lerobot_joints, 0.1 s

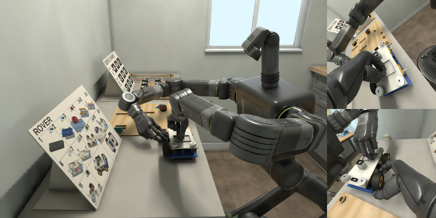R joints 95 36 -87 70 143 -92 -32, 460 -126 43, -73 9 -68, 13 99 0, 70, tips 15 3 124, 24 88 125, 7 88 126, -10 41 62, -21 40 56. L joints 117 30 -96 108 120 -53 -26, 400 -24 79, 0 -1 -100, 13 99 -1, 0, tips 15 -42 123, 23 -53 124, 6 -54 124, -9 -41 64, -21 -39 58. Torso joints 177. Base. Camera 641 809 551, -18 -91 -38, -98 20 0
{"right_j1.pos": 94.8, "right_j2.pos": 36.1, "right_j3.pos": -86.8, "right_j4.pos": 70.0, "right_j5.pos": 143.1, "right_j6.pos": -91.9, "right_j7.pos": -31.9, "right_grip.pos": 73, "right_thumb_x.pos": 15.1, "right_thumb_y.pos": 3.5, "right_thumb_z.pos": 124.0, "right_index_x.pos": 24.2, "right_index_y.pos": 87.8, "right_index_z.pos": 125.3, "right_middle_x.pos": 6.9, "right_middle_y.pos": 88.5, "right_middle_z.pos": 125.5, "right_ring_x.pos": -9.6, "right_ring_y.pos": 40.7, "right_ring_z.pos": 61.5, "right_little_x.pos": -21.3, "right_little_y.pos": 39.8, "right_little_z.pos": 55.8, "left_j1.pos": 116.9, "left_j2.pos": 30.0, "left_j3.pos": -96.3, "left_j4.pos": 108.2, "left_j5.pos": 120.0, "left_j6.pos": -53.1, "left_j7.pos": -25.9, "left_grip.pos": 0, "left_thumb_x.pos": 15.4, "left_thumb_y.pos": -42.0, "left_thumb_z.pos": 122.7, "left_index_x.pos": 23.0, "left_index_y.pos": -52.9, "left_index_z.pos": 124.1, "left_middle_x.pos": 5.8, "left_middle_y.pos": -54.4, "left_middle_z.pos": 124.3, "left_ring_x.pos": -9.5, "left_ring_y.pos": -40.8, "left_ring_z.pos": 64.4, "left_little_x.pos": -21.2, "left_little_y.pos": -38.9, "left_little_z.pos": 58.3, "t1.pos": 176.6, "forward.pos": 0.0, "left.pos": 0.0, "turn_left.pos": 0.0}

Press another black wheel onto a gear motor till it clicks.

{"right_j1.pos": 94.9, "right_j2.pos": 36.0, "right_j3.pos": -86.8, "right_j4.pos": 69.9, "right_j5.pos": 143.1, "right_j6.pos": -92.0, "right_j7.pos": -31.8, "right_grip.pos": 72, "right_thumb_x.pos": 15.2, "right_thumb_y.pos": 4.8, "right_thumb_z.pos": 124.8, "right_index_x.pos": 24.1, "right_index_y.pos": 87.6, "right_index_z.pos": 125.2, "right_middle_x.pos": 6.8, "right_middle_y.pos": 89.0, "right_middle_z.pos": 125.4, "right_ring_x.pos": -9.6, "right_ring_y.pos": 40.5, "right_ring_z.pos": 64.3, "right_little_x.pos": -21.2, "right_little_y.pos": 39.5, "right_little_z.pos": 58.6, "left_j1.pos": 116.4, "left_j2.pos": 30.0, "left_j3.pos": -97.0, "left_j4.pos": 108.4, "left_j5.pos": 119.4, "left_j6.pos": -52.9, "left_j7.pos": -26.0, "left_grip.pos": 3, "left_thumb_x.pos": 15.0, "left_thumb_y.pos": -38.8, "left_thumb_z.pos": 123.9, "left_index_x.pos": 23.7, "left_index_y.pos": -55.2, "left_index_z.pos": 125.2, "left_middle_x.pos": 5.8, "left_middle_y.pos": -56.2, "left_middle_z.pos": 125.4, "left_ring_x.pos": -9.5, "left_ring_y.pos": -40.9, "left_ring_z.pos": 64.5, "left_little_x.pos": -21.0, "left_little_y.pos": -38.9, "left_little_z.pos": 58.4, "t1.pos": 176.1, "forward.pos": 0.0, "left.pos": 0.0, "turn_left.pos": 0.0}
